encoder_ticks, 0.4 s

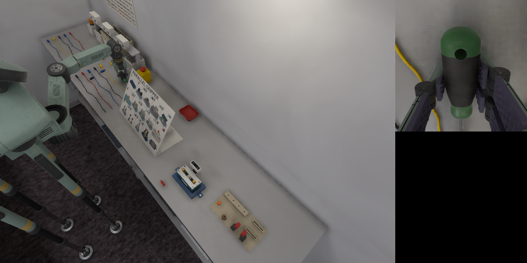R joints -67 98 95 70 80 88 -75, 757 336 21, 0 -1 -100, 96 -29 0, 30. Torso joints 611. Base. Camera 182 -872 1094, 45 39 -81, 68 -73 3
1284,3161,3133,2840,2961,3049,1197,30,611,0,0,2048

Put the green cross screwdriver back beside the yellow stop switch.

1282,3163,3135,2847,2967,3043,1191,52,611,0,0,2048
